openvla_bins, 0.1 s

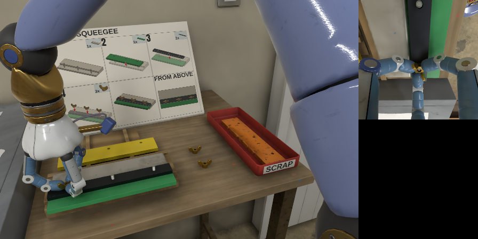R -205 126 484, 2 89 46, -22 46 -86, 9, tips 0 -13 131, 13 6 132, -10 5 131. Base. Camera 381, -2 -89 -46

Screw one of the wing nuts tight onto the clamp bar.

128 128 128 129 165 148 0 128 128 128 128 128 128 128 128 128 128 128 128
